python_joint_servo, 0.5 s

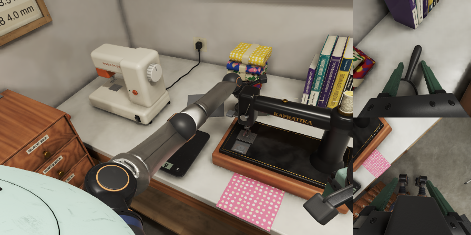R joints 107 -1 -68 70 99 -115 76, 409 37 1030, 0 0 -100, 0 -100 0, 80. L joints 62 47 -19 24 61 -55 131, 611 635 769, 65 7 -76, -6 -99 -14, 48. Torso joints 215. Camera 178 -86 1468, 8 75 -66, 97 -22 -14
right.servo_j([1.864, -0.022, -1.192, 1.216, 1.736, -2.012, 1.333])
right.gripper.move(0.080)
left.servo_j([1.075, 0.823, -0.337, 0.411, 1.070, -0.958, 2.281])
left.gripper.move(0.048)
torso.move(0.215)

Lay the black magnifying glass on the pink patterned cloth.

right.servo_j([1.864, -0.023, -1.192, 1.214, 1.735, -2.012, 1.332])
left.servo_j([1.090, 0.815, -0.336, 0.382, 1.072, -0.950, 2.261])
left.gripper.move(0.006)
